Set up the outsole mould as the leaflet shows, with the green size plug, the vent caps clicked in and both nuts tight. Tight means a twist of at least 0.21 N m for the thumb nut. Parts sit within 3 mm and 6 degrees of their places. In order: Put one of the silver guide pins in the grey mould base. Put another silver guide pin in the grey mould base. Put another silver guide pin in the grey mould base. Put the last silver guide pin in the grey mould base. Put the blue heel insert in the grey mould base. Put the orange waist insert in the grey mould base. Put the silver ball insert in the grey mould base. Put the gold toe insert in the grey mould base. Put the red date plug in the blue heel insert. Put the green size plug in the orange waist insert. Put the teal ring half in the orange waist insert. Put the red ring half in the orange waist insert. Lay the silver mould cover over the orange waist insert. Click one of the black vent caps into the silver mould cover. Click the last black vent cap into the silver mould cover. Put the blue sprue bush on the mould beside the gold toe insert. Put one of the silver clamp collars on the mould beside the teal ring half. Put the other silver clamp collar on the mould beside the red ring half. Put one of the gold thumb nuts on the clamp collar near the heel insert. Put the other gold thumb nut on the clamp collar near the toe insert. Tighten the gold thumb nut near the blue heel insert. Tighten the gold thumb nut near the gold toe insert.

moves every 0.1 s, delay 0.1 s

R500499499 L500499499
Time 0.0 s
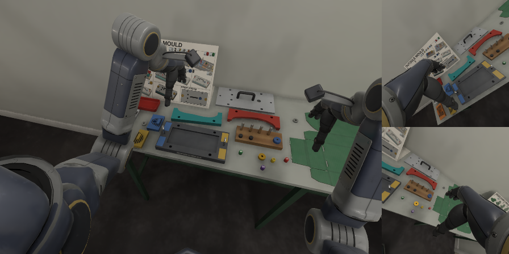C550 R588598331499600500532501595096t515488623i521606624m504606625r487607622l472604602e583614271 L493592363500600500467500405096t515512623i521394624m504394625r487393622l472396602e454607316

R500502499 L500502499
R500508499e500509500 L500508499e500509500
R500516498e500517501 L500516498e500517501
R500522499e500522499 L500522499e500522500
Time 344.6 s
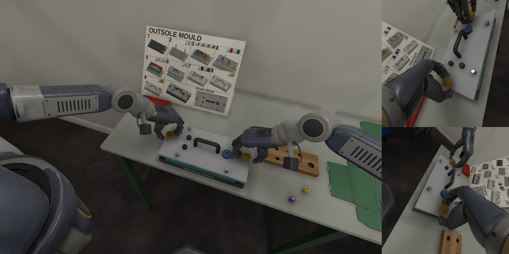C550 R551632329500600499409501542038t515520624i524573625m506573625r490540566l478539560e625572262 L486632351499600500414499449038t515479624i523427625m506426625r490460566l479461560e402549303

R499500498500474500500 L501499498500475500500
R500500499500472500500 L500499500501471500500
R500500499500471500500e484501522 L500499501501470500500
R500500499500467499500 L500499500500467500500
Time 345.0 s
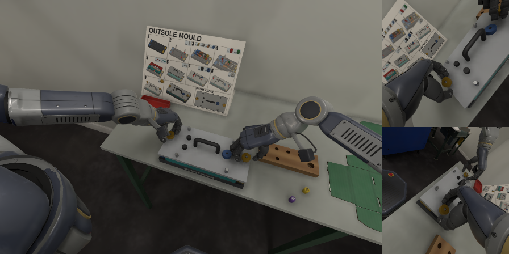C550 R551632329500600499400500504038t515520624i524573625m506573625r490540566l478539560e620575268 L486632351500600499439499421038t515479624i523427625m506426625r490460566l479461560e402552303

R501500500501458499500 L501499500500457500500
R500500500500449500500e462492539 L501499500501448500500e532534531
R500500499500445500500 L500500500501445501500
R500498499500452500500 L500500499500452501500e546522532
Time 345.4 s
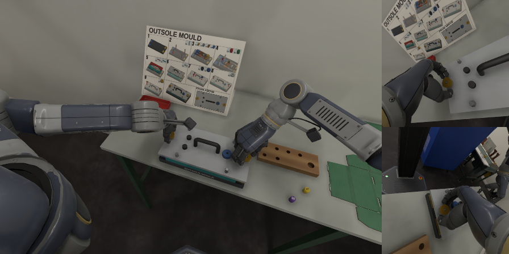C550 R551632329501600500417500444038t515520624i524573625m506573625r490540566l478539560e608573282 L487632351501600500498500400038t515479624i523427625m506426625r490460566l479461560e409567311

R500499499500473499500 L500500497500472501500
L500499497
hold
R501499498t500505500i500496500m500495500 Lt500495500i500505500m500506500
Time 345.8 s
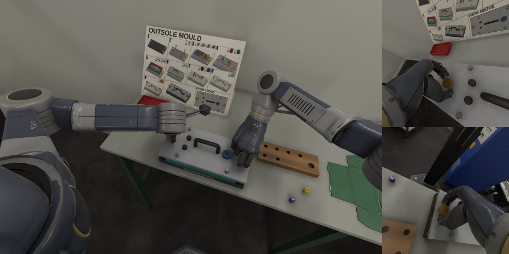C550 R551632329500600500450500414038t515520624i524573625m506573625r490540566l478539560e598571289 L486632350501600501542500409038t515479624i523427625m506426625r490460566l479461560e420574319

R501500499500500500500i500495500 Li500506500
Rt501509499i499497500m500496499r500500499l501500499 Lt501491499i500504500m500504499r500500499l500500499
Rt500502500i500498500m500497500r500501500l501500500 Lt500498500i500503500m500504500r500500501l501500500
Rt500502501i500497501m500496501r500500501 Lt500501500i500504500m500505500r500500501
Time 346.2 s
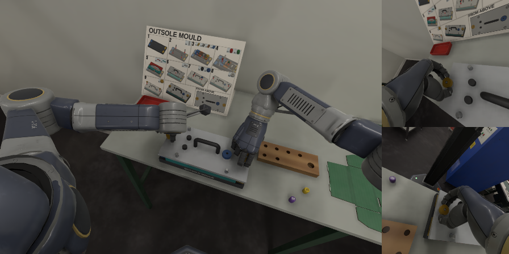C550 R551632329501600500450500414028t515525624i524569625m506568625r490540566l479539560e598571289 L486632351500600500542500409028t515474624i523432625m506432625r490460566l478461559e420573319

R500499498t500497501r500500501 Lt500503500
Ri500496500m500496500 Lt500501500i501500500m500501500
Rt501509498i500496499m500496498r500500499l500500499 Lt501488498i500505499m500505498r500500498l500500499
Rt501519495i499493497m500492496r500500497l500500497 Lt502476493i499511496m500510495r500500497l500500497
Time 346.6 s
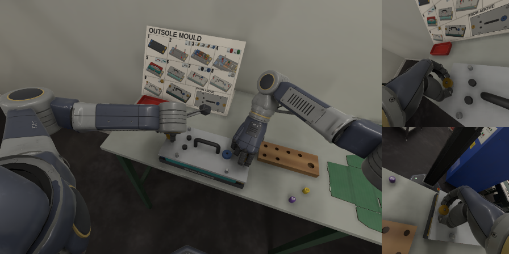C550 R551632329501600500449500414026t515524625i524565626m506565626r490540566l479539560e598571289 L486632351500600500542500409026t515475624i524434625m506435626r490460567l479461560e420573319

Rt502525492i498490496m499489495 Lt502475492i498512496m500512495
R501499499500507500500t502520494i499492497m499490496r500500497l501500497 L501499499500507500500t502475492i498513496m499513495r500500497l501500497
R501499499500528500500t502520494i499491498m499489496r500500497l501501497e521503486 L501499500500528500500t502475491r500500497l501499497
R500499499501546500500r500500497 L501499500500546500500i498513496r500500497
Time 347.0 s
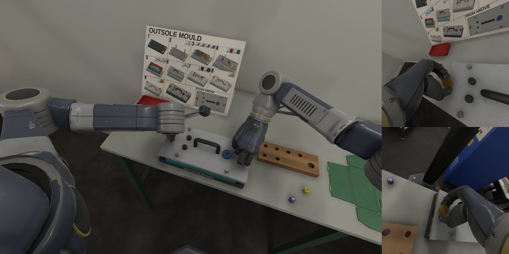C550 R551632329501600500441500419021t515528624i524564625m506564625r490540563l479539556e599571289 L487632350500600500532500405021t515472624i524436625m506437625r490460563l479461556e419573319

R500499499501554500500t502522493i498489497m500488495r500500497l500500498e541509464 L500499499500554500500t503471489i498513495m500513494r500500497l500500498e459472465
R501499499500552501500t502525491i498488496m500486494r500500497l500500498 L500500498500553500500t503472490i498513496r500500497l500500498e468464470
R501499499500543501500t502528489i498487495m500485493l500500498 L500500498500543499500t503474491m500512495l500500498
R501499500500535500500t503527490r500501498l500501498 L500500498500534499500t502476491i497513496r500499498l500499498
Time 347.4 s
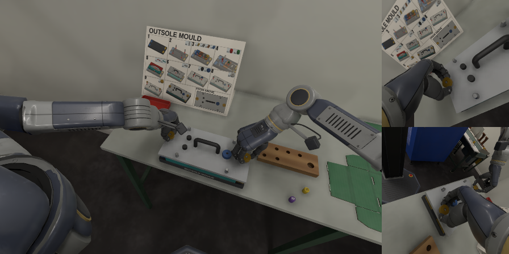C550 R551632329501600499402501482020t515528624i524563625m506565625r491540559l479540553e615574275 L486632351499600500458499409020t515471624i525435625m505437625r490460559l479460553e404561306

R501499500501531500500t503526491i498488496m499485494e517498479 L501500498500532499500t502478492i497512496m501511495r500499498e504457500
R501499499501528500500r499501498l500501499 L500500498499528500500t501479493m501510496l500499499
R501499499501524501500t502524492i498490497m499487495r499501499l500501499e511491486 L500499499500523500500t502480494i498511497r500499499l500499499
R501499500500522500500t502522493e508484491 L500499499500521500500t501481494e495510497
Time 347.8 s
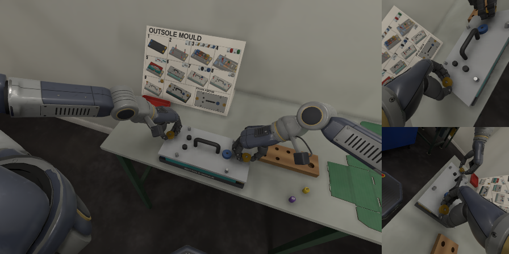C550 R551632329500600499404501527020t515528624i524563625m506564625r490541557l479541552e623574265 L486632351499600499423499437020t515471624i524435625m506436625r490459557l478459551e404544305

R501499500500521499500t502520494i498491497m499488495r500502499 L500499499500521500500m500510496r499499499
R501499500500521499500t502519494m499488495e505482496 L500500499500522499500t501481494r499499499l500499500
R501499500501523500500t501517495i499492498m499489496 L500500498500523500500
R502499500501525500500e501474501 L500499498500526500500
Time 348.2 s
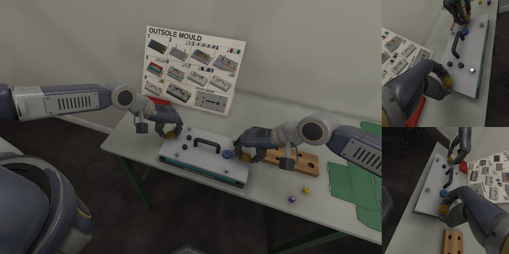C550 R551632329500600499418501557021t516528624i523564625m506564625r490543556l478542551e626566262 L487632351500600500407500464021t516471624i524435625m505436625r490458556l478458551e401553303

R502499499500527500500t501519494i499491497m500489495e497469506 L501499498500528500500t501480493i498512496m500511496r500499499
R501500499500528499500i498491497 L501499498500529500500
R501500499500530499500 L500499498500530500500e515514516
R501500499500533500500t501517495i498493498m499490496 L500499498501533501500
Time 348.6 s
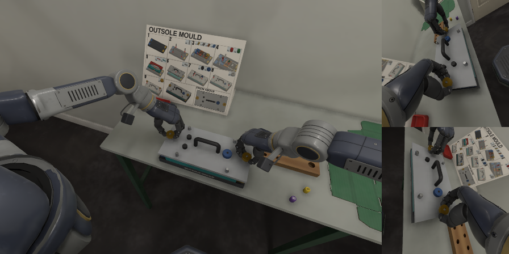C550 R550631329500600499447501585021t516528624i524563625m507564625r490543556l478542551e626555263 L487631351500600499400500506020t515471624i524435625m505436625r490457556l478458551e403564305

R501500499500535500500t500514496i499494498m499491497 L500500498501535501500
R502499499500540500500t501516495i499493497m499490496 L500500498500539501500e529505526
R501499499500548500500t501519494i498491497m500489495 L500499498500547501500e538499531
R501500499500553500500t500517495m500489496 L499499499500553501500t502478492i498512496m501511495e545496532
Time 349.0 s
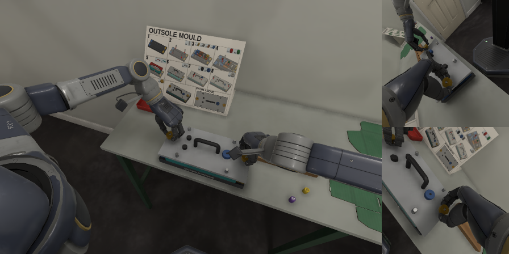C550 R550632329499600499502501600021t516528624i524564625m506565625r490543556l478542551e622564268 L487632351500600500419500559020t515471624i524435625m505436625r490457556l478458551e412568315

R502499499500555499500t501522493i498489497m500487495 L499500498500555501500e547493529
R502499498500545499500t501527490i498488496m499486494 L499499498500544501500
R501499497500523499500t502528490i498488496m499486494 L499499499500522501500
Rt501527490 L499499499500506500500t503476492i497513496m500512495
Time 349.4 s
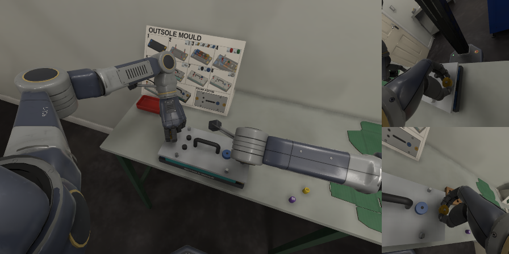C550 R550632329498600500566501575020t516528624i523563625m506564625r490543556l478542551e607573282 L487632351500600500476500597020t514471624i524435625m506436625r490457556l478458551e430565326

R502499497500501499500t501526491 L499499498t503477492
Rt501524491i499489496m500487494
Rt500522492i499490497m500488495 Lt503477492i498512496
Rt500513496i499494498m500493497 Lt502487496i499507498m500507497
Rt500501500i499500500m500499500 Lt500499500i500501500m500501500
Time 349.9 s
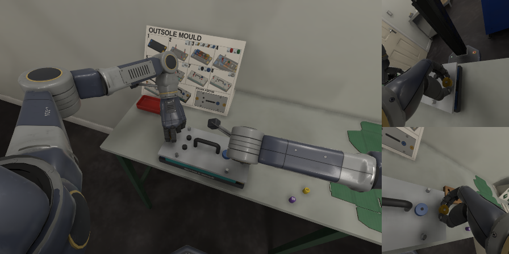C550 R550632329499600501568500574021t516528624i524563625m506564625r490543556l478542551e606573283 L487632351500600500478500598021t514471624i524435625m506436625r490457556l478458551e431566327

Rt500499500i499501500m500501500 Lt500501500i500499500m500499500
R501499498t500498500i499502500m500502500 Lt500502500i500497500m500497500
Rt499497500i500503500m500504500 Lt500503500i500496500m500496500
Rt499494500i500507500m500507500r500499502l500499501 Lt501506500i499493500m500493500r500501502l500501501
Ri500508500l500499503 Lt501506500i499495500m500493500r500501504l501502503
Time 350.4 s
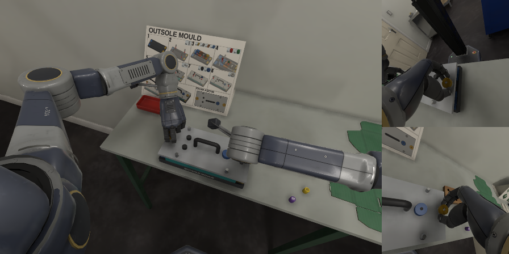C550 R550632329499600500568500574026t516525624i523566625m506567625r490543556l478542551e606573284 L487632351500600500478500598027t514474624i525432625m506432625r490457556l478458551e431566327

Ri500505500m500504500r500498506l500499503 Lm501496500r500503504l501502506
Rr500499504l501499505 Li500499500r500501505l500501503
Rl500499503 Ll500500502
R500500499500490500500r500500502l500500503 L500499499500491500500r500500502l500500502
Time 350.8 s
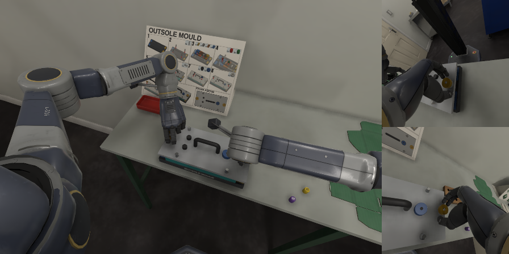C550 R550632329499600500567500574038t515520624i523573625m506573625r490541561l478540555e606573283 L487632351500600500478500598038t515480624i524427625m506426625r490460561l478460556e431566327

R500500499500471500500r500500502l500500502e523487483 L500499499500472500500r500500502e480502490
R501500499500458500500r500500502 L500499498500457500500r500500502
R501499498500453500500t500501500r500500502l500500502e535482466 L500499498501452500500r500500502l500500502e462503477
R500499498500452501500r500500502 L500499498501452500500r500500502
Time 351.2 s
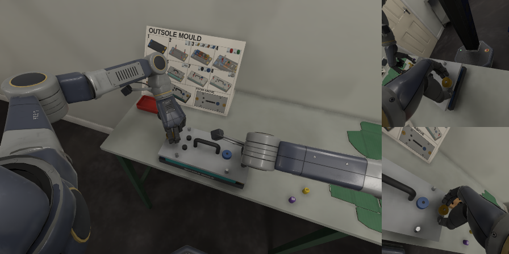C550 R550632329500600500536501593038t515520624i523573625m506573625r490541563l478540558e614569277 L487632351499600500444500583038t515480624i524427625m507427625r490460564l478460557e422567322

R500499498500452501500l501500501e525477470 L500499499500453500500r500500502l501500501e466501472
R500500498500456501500e514467481 L501499499500457499500l501501501e483500485
R501499499501465501500l501499500e505465491 L500499499500465499500
R501498500501471501500r500499501 L499499499501471499500
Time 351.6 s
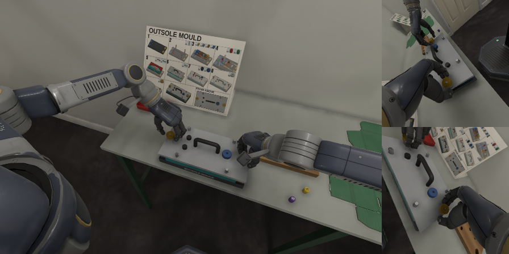C550 R550632329500600498467502594037t515521624i523573625m506573625r490541565l479540559e624558266 L487632351499600499404499528038t515480624i524427625m507427625r490460566l479460559e408567311

R501499500500474501500 L500499499501474499500e488489487
R500499500500482501500 L501499499500481499500
R500499500501492501500 L500500498500492500500
hold
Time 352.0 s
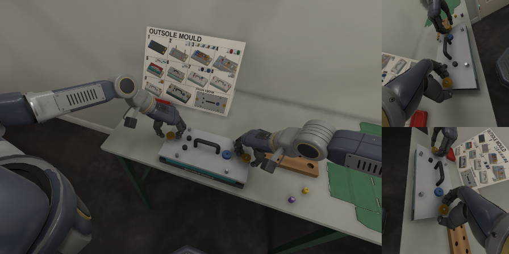C550 R551633329500600499435501576037t515521624i523573625m506573625r490540566l479539559e624551265 L487633351500600499401500490038t515480624i524427625m507427625r490460566l479461560e402563304

Rm500499500 L500499499m500501500
Rt500509500i500492500m500495500 Lt500492501i500509500m500509500
Rt500510500i500489500 Lt500497500i500501500m500502499
Rt500504500i500494500m501495500 Lt501486498i499506499m499506498r500500498l500500498
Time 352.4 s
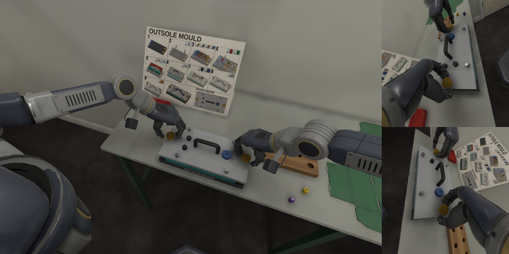C550 R550633329499600499434500575034t515522624i523572625m506571626r490540566l479539559e625551265 L487633351500600500401500488035t515479624i524429625m507429625r490460566l479461560e402563304

Rt500499500i500496500m501495500 Lt500496500i500505500m500505500r500501500l501500500
Rt500501500i500499500m500499500 Li500504501m500503501r500500501l500500501
Rt501513497i499493498m499495498r500501498l500501499 Lt500498500i500501500m500501500r500500501l500500501
Rt502524492i498488496m499491495r500500497l500500497 Lt502484495i499505498m499505497r500499498l500499498
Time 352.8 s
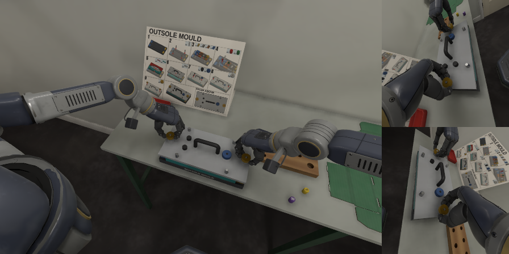C550 R550633329499600499434500575025t515526625i524566626m507566626r490540566l479539559e625551265 L487632351500600500401500489024t515473624i524434626m507433626r490460566l479461559e402563304

Rt501522493r500500497 Lt503473490i498510496m499511495r500500497l501500497
R500499499500507499500m500490496r500500497l501500497e500503500 L500500499500507500500t503472489i498512496m500512495r500500497l501500497
R500499499500517499500i499488497r500500497 L501499499500518500500t503472489i498514496m500515495r500500497l501500497e508511509
R501499499500524500500r500500497l501501498 L501499499500524500500r500500497
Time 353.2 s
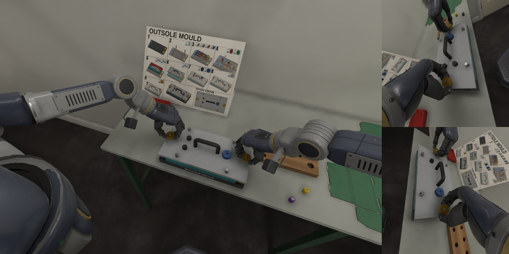C550 R550632329500600499437501578021t515529624i523565625m506565624r490540563l479539556e625551265 L486632351500600500400500493021t516470623i523434625m506434624r490460563l479461557e402563304

R501500499500528500500r500500497l500500498 L501499499500528500500m499515494r500500497l500500498e516506517
R501500499500535500500 L501499499500535500500t501472489m499514494r500500497l500500498
R501499499500543500500t503521493r500501497l500500498 L501499499500542501500t500474490m500513495l500500498e531504528
R501499499500547500500t503519494i498490497m500491497l500501498 L501500499500546500500i498513496r500499497l500499498
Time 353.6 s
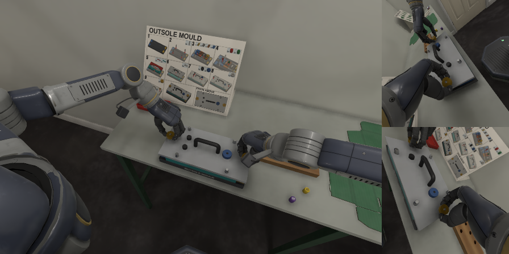C550 R550632329500600499475501597021t514529624i524564625m506566625r491540559l479539554e624557267 L487632351500600500407500536020t517470624i523435625m505435625r490460560l479460554e409567312

R501500499501548500500t503521493i498489496m499490496e473520533 L501500498500548500500e541498529
R501499499500548499500t503523492i497488496r499501499l500501499 L500499498500548501500t500475491i499512496m500512495l500499498
R501499499500546499500t503524492m499490496r499501499l500501499 L500499498500546501500r500499499e540493522
R501499499500530499500i498488496 L501499498500530500500t500476491i499511496l500499499
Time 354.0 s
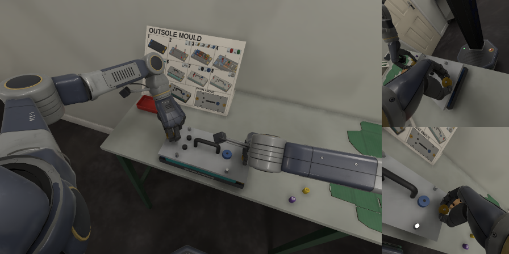C550 R550632329498600500545501589021t515529624i524563625m506565625r490541557l479540552e612567279 L487632351500600500453500588020t516470624i523435625m506434625r490459557l478459552e425567324

R501499498500512499500r500501499l500501499 Li498510497r499499499
hold
Rt503520494i498490497m500492498r500502499 L500499498
Rt502513496i498494498m500495498r500501499 Lt500480493i499508497m499509496r500499500
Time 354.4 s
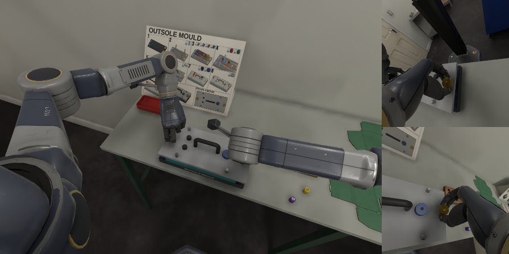C550 R550632329499600501568500574020t515529624i524563625m506565625r490542556l478542551e606570284 L487632351500600500478500597020t516470624i524436625m506434625r490458556l478458551e431566327

Rt501505499i499498499m500498499r499500500 Lt500492498i500503499m500504499
Rt500499500i501500500m500500499r500499501 Lt500501500i500499500m500499500r500501500
Rt500498500i501501500m500502500 Lt500502500i500498500m501498500r500501500
Rt500497500i500503500m500503500 Lt500503500i500497500m500497500
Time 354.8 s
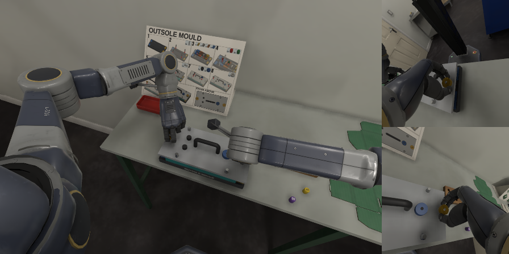C550 R550632329499600500567500574023t515527624i524565625m506566625r490542556l478542551e606570284 L487632351500600500478500597022t516472624i524435625m506434625r490458556l478458551e431566327

Rt500497500i500504500m500504500 Lt500503500i500496500m500496500
Rt500494500i499508500m500506500r500500503l500498504 Lt500507500i500494500m500495500r500500502l500501501
Rt500495500i499506500m500504500r500499504l500499503 Lr500501506l501502505
Rt500497500r500497504l501498506 Lt499504500l500501504
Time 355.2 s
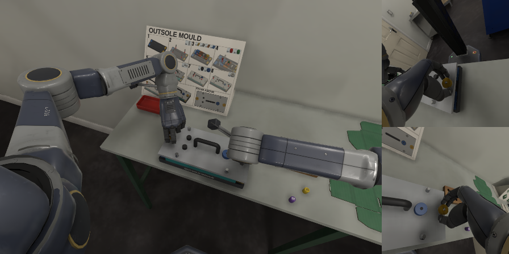C550 R550632329500600500567500574032t515523624i524570625m506571625r490542557l478541551e606570284 L487632351500600500478500597031t516476624i524430625m506429625r490459557l478459551e431566327

Ri500501500r500499505l501500503 Ll500501503
Rr500500504l500500503 Lr500500502l500500502
Rr500501503l500500502 Lr500500502e501504500
Rr500500502 Lr500500502l501500502e501511499
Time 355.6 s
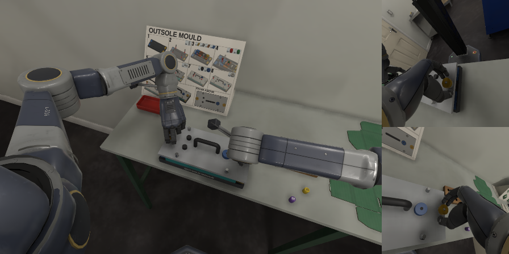C550 R550632329500600500567500574038t515520624i524573625m506573625r490540563l479540557e606570284 L487632351500600500477500597038t515480624i524428625m506427625r490460562l478460556e431566327

Rr500500502l500500501 Lr500500502e502515499
R501499499500485500500l500500501 L500500499500486501500i500499500r500500502l500500502
R501500500500463500500e529485477 L500500499501464501500l500500502e473508485
R501500499500449500500 L500499498501449500500r500500501
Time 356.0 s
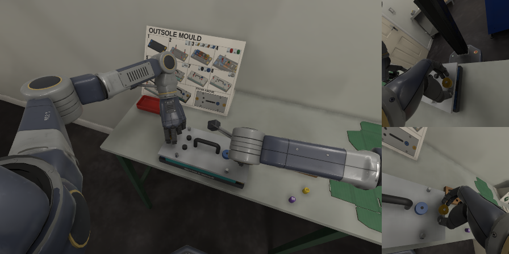C550 R550632329500600500561500580038t515520624i524573625m506573625r490540566l478540558e608569283 L487632351500600500469500595038t515480624i524427625m506427625r490460565l479460558e429571325

R500499497500445500500l501499501e537478461 L500498498500445499500
R500498497500449501500 L500499498500450499500
R500499499500457501500e517475476 L500499499500457499500e482506484
R500500499500462501500e507465488 L501499499500462499500
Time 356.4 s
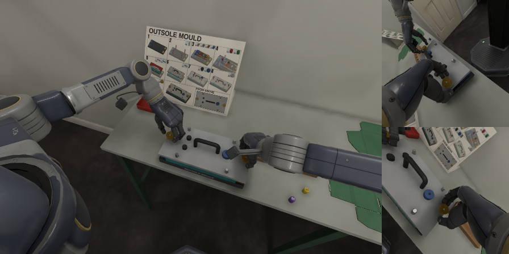C550 R550632329500600499488501599038t515520624i524573625m506573625r490540566l479539560e622560269 L487632351499600500412499547038t515480624i524427625m506427625r490460566l478461559e412575313

R501499499500466501500 L500499499501466499500
R501498500501472501500 L500499498501472500500
R501498501501476501500 L500499498500475500500
R501498500500477500500e503509497 L500499499500476500500
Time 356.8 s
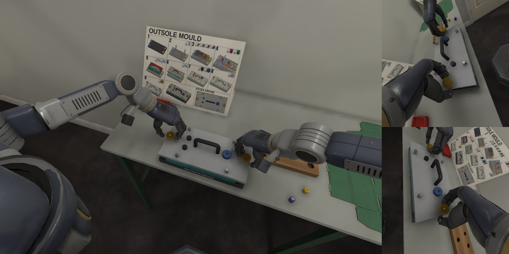C550 R551632329500600499441501581038t515520624i524573625m506573625r490540566l479539560e624548266 L487632351499600500400499498038t515480624i524427625m506427625r490460566l478461559e403575303

R500499499500475500500e505524497 L500500499500476500500e491489492
R500500499500472500500 L500500499500473500500
R500500499500470501500 L500499499501470500500e496474499
R499500498500469501500 L501499498500469500500
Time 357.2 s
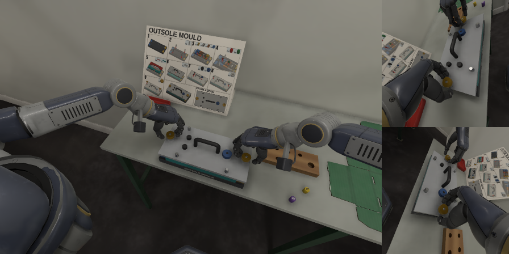C550 R551632329501600499415501553038t515520624i524573625m506573625r490540566l479539560e625556265 L486632351499600499408499460038t515480624i524427625m506427625r490460566l478461559e399570299

R499499499500467500500e489521515 L501499498500468500500
R500500499500466500500 L500500498500467500500
R500500499501466500500e482510523 L500499500500466499500
R500500499501463500500 L500499500501462500500
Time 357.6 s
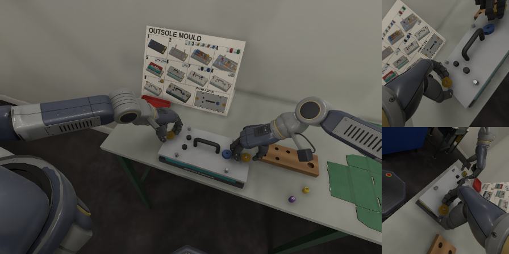C550 R551632329500600499400500506038t515520624i524573625m506573625r490540566l479539560e621567270 L486632351499600499437499422038t515480624i524427625m506427625r490460566l478461559e399566299

R500500499500454499500e467501536 L500499499501454501500
R501500499500447499500 L501499500500447500500
R500499500500445500500e455495538 L500500501500445500500e548529535
R500499499500454499500 L500500499500453501500
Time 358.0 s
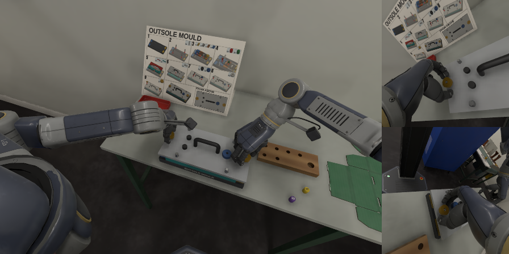C550 R551632329501600500418500442038t515520624i524573625m506573625r490540566l479539560e608568283 L487632351501600500499500400038t515480624i524427625m506427625r490460566l478461559e409580308

R500499499500475499500 L500500497500474501500
L500500497
hold
hold
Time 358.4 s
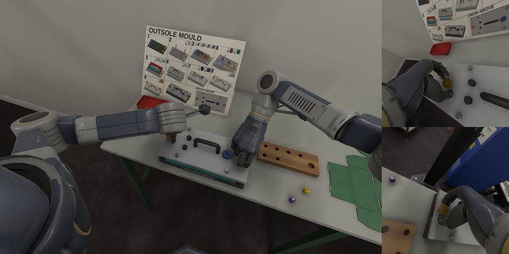C550 R551632329500600500450500414038t515520624i524573625m506573625r490540566l479539560e598567290 L487632350501600500542500409038t515480624i524427625m506427625r490460566l478461559e420586314

R501500499 L500500499500500501500
Rt500507500i500493500m500494501 Lt500494500i499505500m500506500
Rt500505500i500495500m500497500 Lt500489500i499511500m500511500
Rt501516496i499493498m500494498r500500498l500500498 Lt500489500
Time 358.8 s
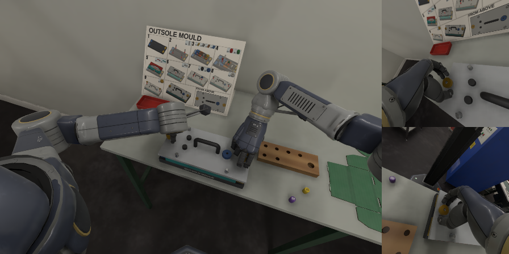C550 R551632329501600500449500414035t515521624i524572625m506572625r490540566l479539560e598567290 L486632351500600500542500409036t515479624i524428625m506428625r490460566l478461559e421586315

Rt500504500i500495500m500495500r500499500l500501500 Lt500497500i500503500m500505500
Rt500498500r500500501l500500501 Lt500496499m500502499
Rt500502499i500501500m500500501r500500501l500500501 Lt502479493i499509497m499509496r500500498l501500498
Rt502521493i499494497m500494496r500501498l500500498 Lt504464485i498517494m499516492r500500497
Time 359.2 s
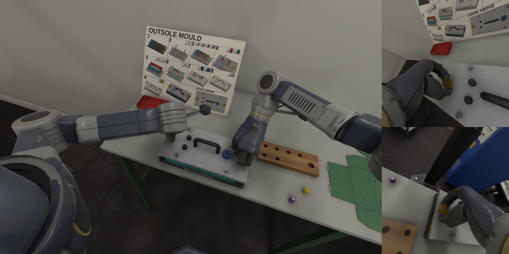C550 R551632329501600500449500414024t515526624i524565625m506566625r490540566l479539559e598567290 L486632350500600500542500409024t515474625i524434625m506435626r490460566l478461559e420586315

Rt504537485i498486494m500487493r500500497 Lt505459480i497521492m499520490l501500497
R500499499500508500500t505540481i498482493m499482491r500500497l501500497 L500499500500509500500t505461481r500500497e491493497
R499499498500530500500t504538482r500500497l501501497e523502485 L500499500500530500500t505460480i497522492m499519491r500500497l500500498
R499499498501548500500t504538482i497481493m499480491r500500497 L501499500500547500500t505462482i497520493m499518492r500500497l500500498
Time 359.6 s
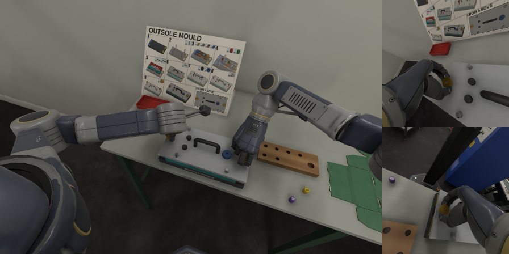C550 R551632329501600500445501416019t516530623i524564624m506566624r490540564l479539557e599567289 L486632350500600500537500407020t515471624i524435625m506437624r490460563l479460557e419585314

R499499498501554500500r500500497l500500498e542504464 L501499499500555500500t505464484i497519494m499516493r500500497l500500498e456471467
R499499499500552501500r500500497l500500498 L500499499500553499500t505468486i497517494m500515493l500499498
R500499500500544501500t503537482i497483494m501482492l500500498e528497469 L501500499500544499500t504472489i498515495m500513494r500499497l500499498e478467482
R500499500501537501500t503536483i497485494r500501497l500501498 L501500498500537499500t502475491i497515495m501512495l500499498e489459494
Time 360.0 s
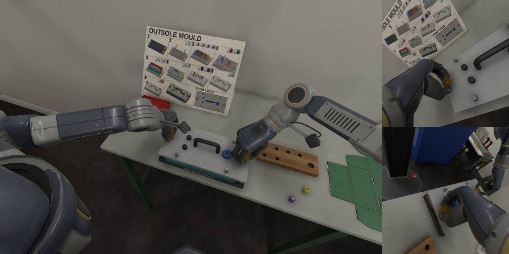C550 R551632329502600499403501477018t516530623i524562624m505565624r491540560l479540554e616568276 L486632351499600499463499407019t516470624i524434625m505437625r490460559l479460554e402573302

R500499501501534501500t503534485i497486495m500483493l500501498 L501499498500535499500t500477492i497513496m501510496l500499498
R501499501500532501500t504533486i497487496m498483493e512487484 L501499498500532499500t499478492r500499499
R501499501501531500500t505531487i497488496m498484493r499501499l500501499e508474491 L501499498500530499500l500499499
R501499502501531499500t506529488i498489496m499484493l500501499e503463496 L502499498500530500500t497477492r499499499e500520500
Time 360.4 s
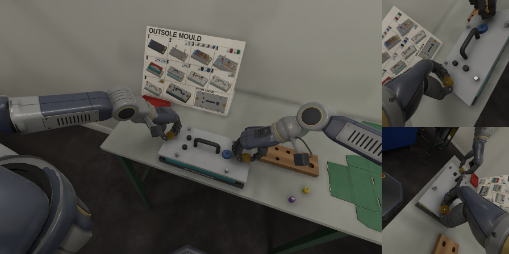C550 R551632328500600498404501529019t513530623i524562624m507566625r491541557l479541552e624564266 L486632351499600500422499438020t519470624i524434625m505438625r490459557l478459552e399558301

R502499503501529499500t507527490i498491497m499485494r499501499 L502499497500529500500t496474490i497516494m501511495r499499499e502539499
R502499503501524500500t509526491i498492497m499485494r500501499 L502499496499525500500t494474490e504537500
R503499503501521500500t510525491i498493498 L502499496499522500500t492474490m501510496r500499499e508532503
R504499503501520499500i498494498m499486494 L502499495499521500500t491474489i498518494e510524506
